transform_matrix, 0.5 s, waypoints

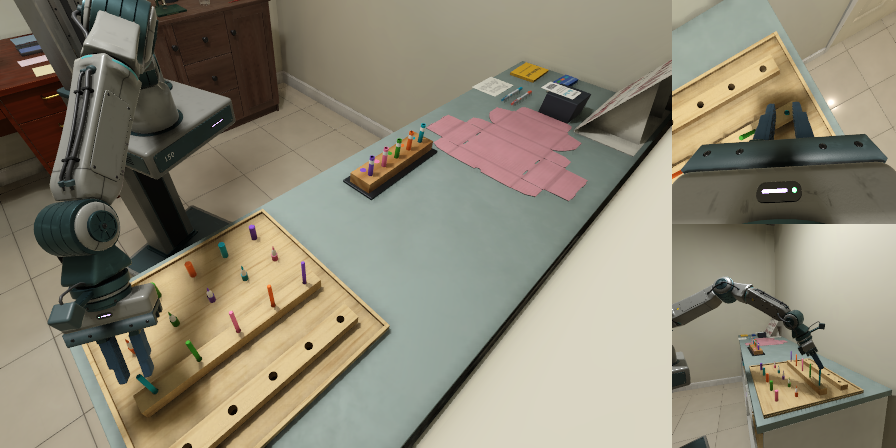R 598 -529 128, 37 -36 -86, -70 -71 0, 23. Camera 942 -566 657, -30 61 -73, 89 46 2
matrix: 0.610 -0.703 0.365 0.598 -0.604 -0.711 -0.359 -0.529 0.512 -0.001 -0.859 0.128; gripper: 0.023

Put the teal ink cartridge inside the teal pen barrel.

matrix: 0.610 -0.703 0.365 0.597 -0.604 -0.711 -0.360 -0.534 0.513 -0.001 -0.859 0.107
